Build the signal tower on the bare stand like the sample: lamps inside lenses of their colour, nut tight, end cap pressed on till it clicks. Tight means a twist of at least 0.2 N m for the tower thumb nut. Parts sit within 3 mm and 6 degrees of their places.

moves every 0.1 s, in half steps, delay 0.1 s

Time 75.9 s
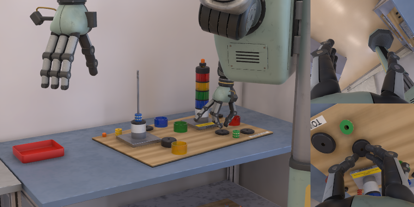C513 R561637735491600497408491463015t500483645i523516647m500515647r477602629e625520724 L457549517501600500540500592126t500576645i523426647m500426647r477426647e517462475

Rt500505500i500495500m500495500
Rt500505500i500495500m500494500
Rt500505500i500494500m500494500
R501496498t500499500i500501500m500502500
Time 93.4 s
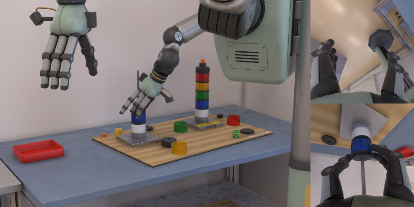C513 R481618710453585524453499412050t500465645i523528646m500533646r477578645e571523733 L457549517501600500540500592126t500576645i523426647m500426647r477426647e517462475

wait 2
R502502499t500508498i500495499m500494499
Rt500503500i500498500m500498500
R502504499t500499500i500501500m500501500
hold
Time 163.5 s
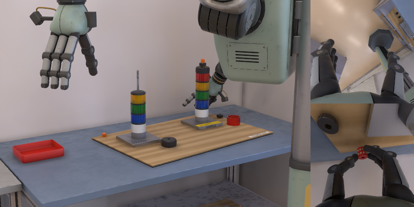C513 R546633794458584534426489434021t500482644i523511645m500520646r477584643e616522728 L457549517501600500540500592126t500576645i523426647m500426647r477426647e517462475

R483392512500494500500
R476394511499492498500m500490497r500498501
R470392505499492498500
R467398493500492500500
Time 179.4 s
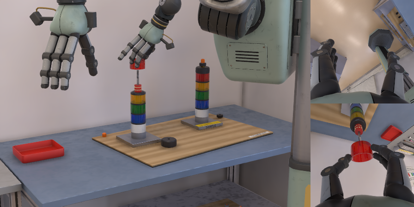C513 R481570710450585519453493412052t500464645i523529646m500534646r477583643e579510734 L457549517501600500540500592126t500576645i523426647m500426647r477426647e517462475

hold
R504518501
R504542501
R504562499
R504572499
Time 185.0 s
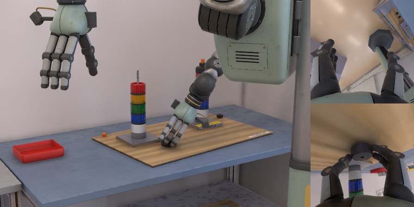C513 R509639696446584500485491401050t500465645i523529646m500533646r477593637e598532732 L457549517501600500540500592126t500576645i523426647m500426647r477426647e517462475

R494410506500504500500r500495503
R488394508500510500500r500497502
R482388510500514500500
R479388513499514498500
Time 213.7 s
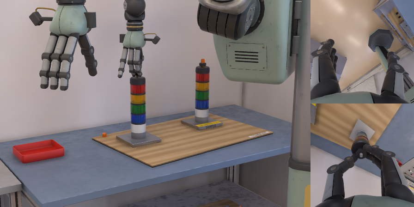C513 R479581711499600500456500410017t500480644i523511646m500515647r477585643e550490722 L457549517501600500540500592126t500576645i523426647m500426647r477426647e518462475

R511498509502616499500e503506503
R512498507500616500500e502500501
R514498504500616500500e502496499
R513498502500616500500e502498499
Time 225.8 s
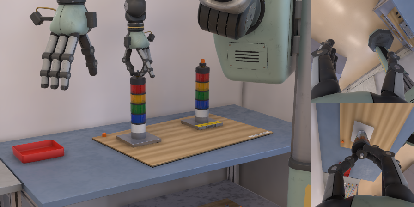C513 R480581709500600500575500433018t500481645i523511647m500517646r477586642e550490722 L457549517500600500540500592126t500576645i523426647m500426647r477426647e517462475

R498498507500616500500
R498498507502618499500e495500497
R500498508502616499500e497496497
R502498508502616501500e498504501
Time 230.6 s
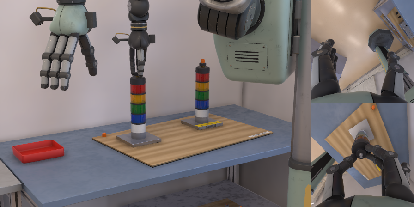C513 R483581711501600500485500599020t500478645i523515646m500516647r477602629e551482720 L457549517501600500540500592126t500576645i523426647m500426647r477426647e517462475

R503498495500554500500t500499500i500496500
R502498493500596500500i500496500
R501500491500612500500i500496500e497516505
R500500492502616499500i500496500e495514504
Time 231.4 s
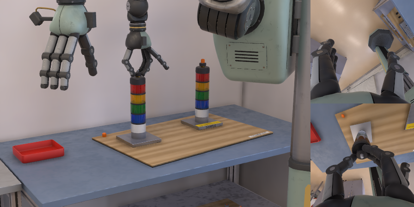C513 R482582709500600500594500535022t500478644i523509646m500518647r477602629e551488722 L457549517501600500540500592126t500576645i523426647m500426647r477426647e517462475

R495498497500616500500r500494505e489510499
R493498498500616500500m500492497r500494505e490498495
R494498500502614499500t500507498i500496499r500494505
R494498502502618499500r500493505e491502497
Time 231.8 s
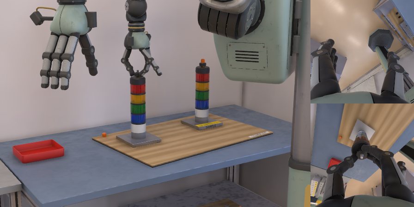C513 R480582709500600500587500451019t500480644i523508645m500517647r477595635e550490722 L457549517500600500540500592126t500576645i523426647m500426647r477426647e517462475

R495498504500616500500r500493504e492494494
R495498506500616500500r500493504
R495498506502616499500m500492498r500493504e495502497
R498498507502618501500r500493504e497496497
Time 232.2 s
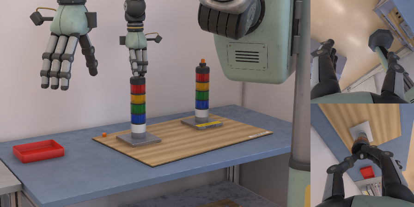C513 R479582710500600500519500402019t500480644i523507646m500517646r477587640e549491722 L457549517501600500540500592126t500576645i523426647m500426647r477426647e517462475

R500498508502616501500r500493504
R500498508500616500500e500500500
R502498508500616500500e499494498
R504498507502616501500e503504503
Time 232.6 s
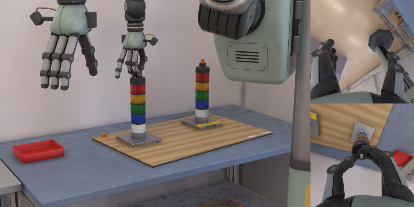C513 R479582711500600500438500422019t500480644i523507646m500516647r477580644e549491722 L457549517500600500540500592126t500576645i523426647m500426647r477426647e517462475

R506498506502618501500e502500501
R508498506500616500500t500505499i500497499m500495499r500499500e502496499
R510498505500616500500t500502500i500499500m500499500r500499500e502502501
R509498503500606500500t500499500i500501500m500501500r500501500e502496499
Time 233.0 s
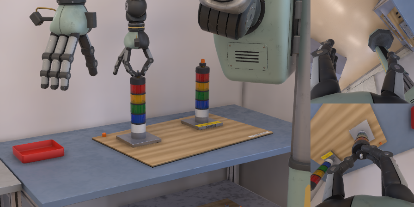C513 R480582712500600500400500497019t500479645i523507646m500516647r477579645e550490722 L457549517501600500540500592126t500576645i523426647m500426647r477426647e517462475

R507498502500560500500r500501500
R502498501500510500500i500502500m500501500
R502500501500488500500t500499500m500501500
R502500501500476500500t500497500i500504500m500504500
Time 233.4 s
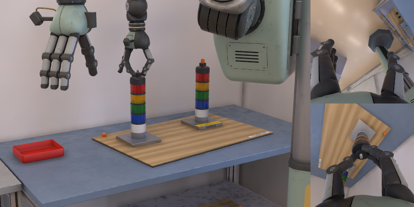C513 R481582712500600500405500531022t500478645i523508646m500518647r477580645e551490722 L457549517501600500540500592126t500576645i523426647m500426647r477426647e517462475

R499498502501440502500t500493500i500511500m500506500r500508495
R496498501501402502500t500494500i500516500r500513492
R496498499500386500500t500497500i500515500r500514492
R497498497500384500500i500508501r500515490
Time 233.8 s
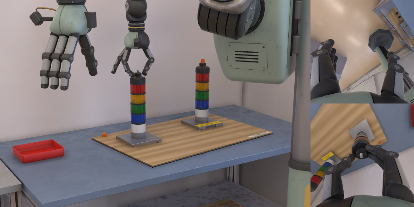C513 R480582712500600500402500478033t500472645i523519646m500523647r477588640e551489722 L457549517501600500540500592126t500576645i523426647m500426647r477426647e517462475

R498498494500386500500t500502500i500502501r500511492e490480486
R498498492498384501500t500503500
R498498494498384501500r500504496
R500500494500384500500e493502498
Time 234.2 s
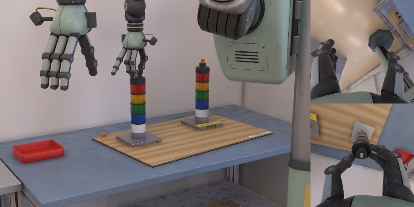C513 R479582711500600500453500412032t500474645i523524647m500524647r477601631e549485720 L457549517501600500540500592126t500576645i523426647m500426647r477426647e517462475

R502500493500384500500r500502498
R504500493498384501500e498502501
R504498493498384501500r500502498e501504502
R506498494500384500500r500504496
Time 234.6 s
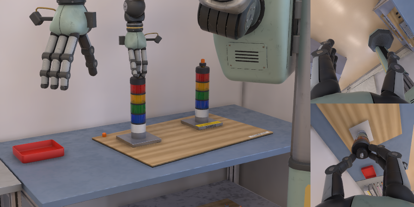C513 R479582710500600500537500407031t500475645i523524647m500524647r477600632e549484719 L457549517501600500540500592126t500576645i523426647m500426647r477426647e517462475

R509498495500386500500e500502500
R509498495498384501500r500503498e502500501
R511500496498386501500e504496501
R510498499499386502500r500504496e505500503
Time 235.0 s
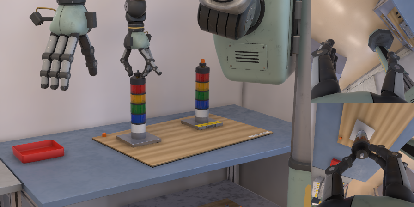C513 R480582709500600499595500468031t500475645i523524647m500524647r477600631e549485720 L457549517501600500540500592126t500576645i523426647m500426647r477426647e517462475

R511498501500384500500r500502498e502500501
R509498503500384500500e501502502
R507498504498384501500e502502501
R510500505498384501500t500502500i500497500m500497500
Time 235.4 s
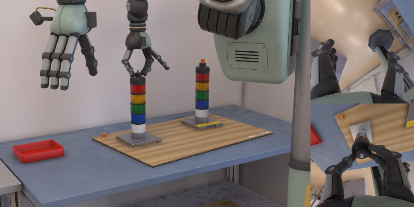C513 R482582709500600500586500552031t500475645i523524647m500524647r477602629e551484720 L457549517501600500540500592126t500576645i523426647m500426647r477426647e517461475

R508498506500386500500t500505500i500494500m500494500e503504503
R506498506500386500500e501502502
R505500509498384501500t500505500i500494500m500494500e496490495
R502498508498394501500t500505500i500494499m500494499e497482490
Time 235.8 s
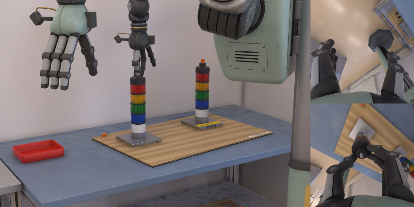C513 R483582710501600500516500599022t500479645i523519647m500519647r477603629e552484721 L457549517500600500540500592126t500576645i523426647m500426647r477426647e517462475

R501498504501436502500t500499500i500494500m500494500
Rt500499500i500495500m500499500
Ri500495500m500499499
Ri500495500
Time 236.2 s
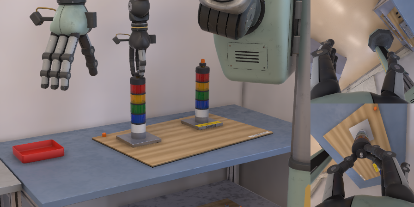C513 R483582711500600500477500597020t500478645i523513647m500517648r477603629e552482720 L457549517501600500540500592126t500576645i523426647m500426647r477426647e517462475

Rt500505499i500497499m500495499
R502498499500504500500t500510496i500495497m500490497r500495504
R502496499500508500500t500514495i500492496m500488496r500494505
R501496498500510500500r500494505
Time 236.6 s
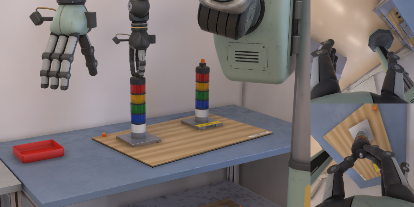C513 R483582711500600500479500598018t500480645i523511646m500515647r477601631e552482720 L457549517501600500540500592126t500576645i523426647m500426647r477426647e517462475

R501496498500516500500m500489496r500494505
R501496496500538500500i500492497m500488496r500494505
R501496496500560500500t500514495i500491496m500487495r500493505
R500496494500570500500t500516494i500489496m500485495r500493504
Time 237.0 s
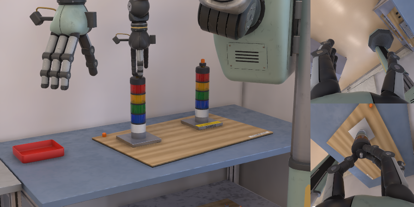C513 R483582711501600500500500600017t500480645i523511646m500515647r477594637e551483720 L457549517501600500540500592126t500576645i523426647m500426647r477426647e517462475

R498496494501572502500i500489495m500485494r500494504
R499496496501564502500r500493504
R499496496500558500500r500493504
R497496497500558500500
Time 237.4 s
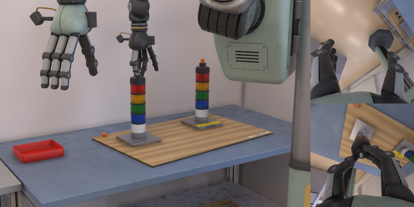C513 R483582710501600500548500588016t500481645i523510646m500514647r477586642e552486721 L457549517500600500540500592126t500576645i523426647m500426647r477426647e517462475

R497496497500556500500e496502499
R497496497501556502500r500497501
R497496497501556502500
R495496497500554500500r500497501
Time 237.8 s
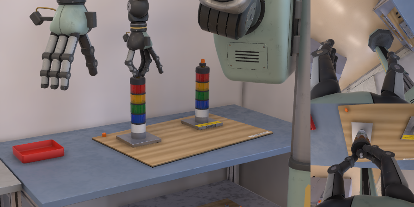C513 R482582709500600500579500561016t500481645i523510646m500515647r477580644e551487722 L457549517500600500540500592126t500576645i523426647m500426647r477426647e517462475

R496496499500556500500
R496496499501556502500
R496496499502554501500
R496496499502556499500
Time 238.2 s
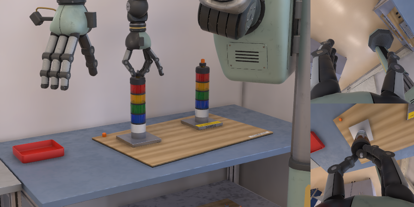C513 R482582708500600499597500524016t500481645i523511646m500515647r477579645e551489722 L457549517501600500540500592126t500576645i523426647m500426647r477426647e517462475

R496496501500556500500e493502498
R496496501501556502500
R496496501501556502500
R496496501500554500500e494492494
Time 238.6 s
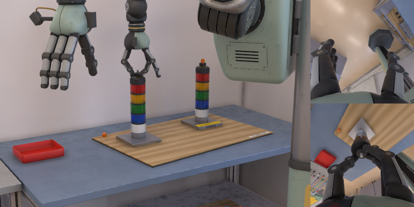C513 R481582708500600500599500484016t500481644i523511646m500515647r477578645e550490723 L457549517501600500540500592126t500576645i523426647m500426647r477426647e517461475

R497496503500556500500
R497496503502556499500e494496495
R497496503502556499500
R497496503501556502500
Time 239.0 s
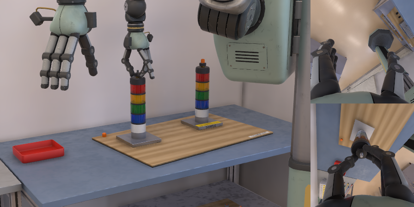C513 R480582708500600500584499446016t500481644i523511646m500515647r477578645e549490722 L457549517501600500540500592126t500576645i523426647m500426647r477426647e517462475

R497496505501556502500e498504501
R497496505500556500500e494490494
R499496504502556499500
R499496504502556499500e495498497
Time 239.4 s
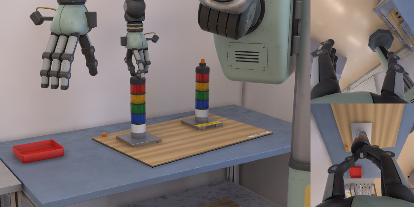C513 R479582709500600499555499416015t500482644i523511646m500515647r477578645e549490722 L457549517500600500540500592126t500576645i523426647m500426647r477426647e517462475

R499496504500554500500
R499496504500556500500t500513495i500490496m500486495r500499501
R501496504501552502500t500515494m500485494
R501496504501538502500e497496497
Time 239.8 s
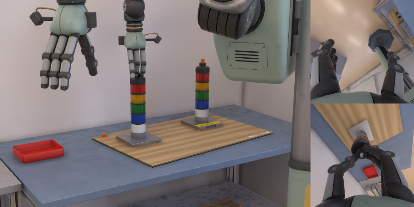C513 R479582710500600500517500401015t500482644i523510646m500515647r477578645e549491722 L457549517501600500540500592126t500576645i523426647m500426647r477426647e517462475

R501496502500526500500
R501498498500490500500e496508501
R501498498e499508502
hold
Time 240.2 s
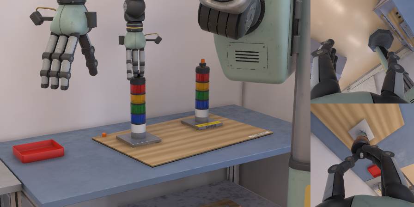C513 R479582710499600500510500401016t500482645i523510646m500515647r477578646e549491722 L457549517500600500540500592126t500576645i523426647m500426647r477426647e517462475

hold
hold
R500500500502512499500e492494494
R500502500502524499500e491490492
R501502502500528500500
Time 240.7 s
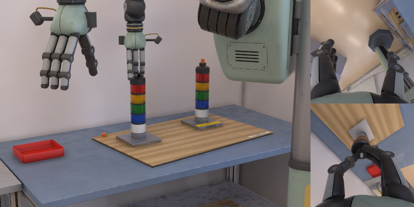C513 R479582710500600500508500400015t500482644i523510646m500515647r477578646e549491722 L457549517501600500540500592126t500576645i523426647m500426647r477426647e517461475

R501500502500528500500
R501500502500528500500
R501500502500528500500
R501500502500522500500
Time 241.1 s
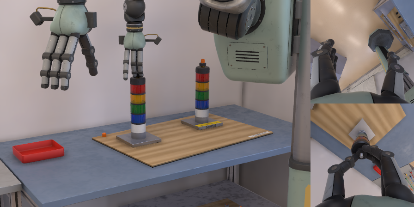C513 R479582710500600500488500401015t500482644i523509646m500515647r477578646e549491722 L457549517501600500540500592126t500576645i523426647m500426647r477426647e517462475

R501500502500514500500e494496495
R501500502500512500500i500493497m500484493
R500500500500510500500
R500500500500510500500
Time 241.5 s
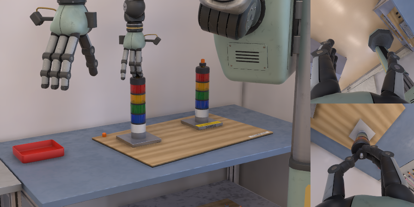C513 R479582711500600500476500403015t500482644i523508646m500515647r477578646e549491722 L457549517501600500540500592126t500576645i523426647m500426647r477426647e517462475

R501500502500510500500
R501500502500512500500
R500500500500512500500
R500500500500510500500
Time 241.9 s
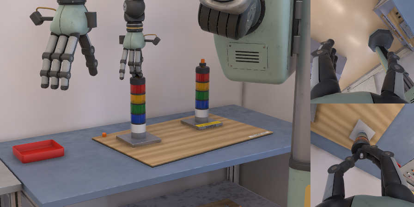C513 R479582711500600500469500405015t500482644i523508646m500515647r477578646e549491722 L457549517500600500540500592126t500576645i523426647m500426647r477426647e517462475

R501500502500510500500
R501500502500512500500
R501500502500510500500
hold
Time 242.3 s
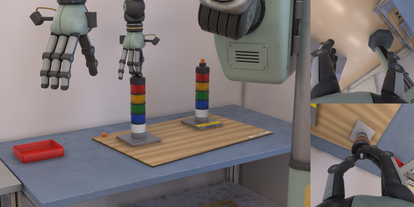C513 R479582711500600500463500407016t500482644i523508645m500515647r477578646e549491722 L457549517500600500540500592126t500576645i523426647m500426647r477426647e517462475

hold
Ri500495498r500500499
Rt500505499i500507503m500493498r500504498
Rt500483506i500532507m500517505r500513493
Rt500459506i500571499m500537505r500517490
Rt500452503i500581487m500549502r500519487
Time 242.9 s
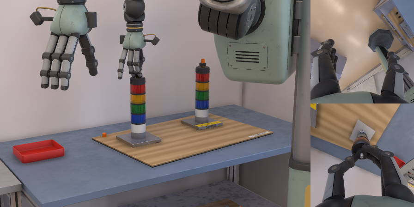C513 R479582711500600500461500408019t500480646i523514648m500517648r477582644e549491722 L457549517500600500540500592126t500576645i523426647m500426647r477426647e517462475

R504504499500502500500t500455496m500540497r500513491
Ri500530485m500529494r500509493
Rt500486495i500513491r500505496
Rt500492497i500511492
